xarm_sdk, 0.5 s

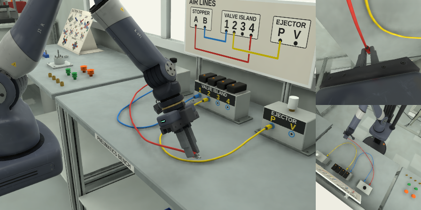R 439 -298 68, 11 -49 -87, 98 22 0, 14. Base. Camera -59 -823 505, 55 74 -39, 80 -60 -1
arm.set_servo_cartesian([439.2, -297.8, 68.3, -179.9, 29.8, 102.5])
arm.set_gripper_position(106)
base.move(0.0, 0.0, 0.0)

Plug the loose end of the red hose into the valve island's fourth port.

arm.set_servo_cartesian([516.7, -234.7, 90.2, -180.0, 29.7, 123.2])
arm.set_gripper_position(0)
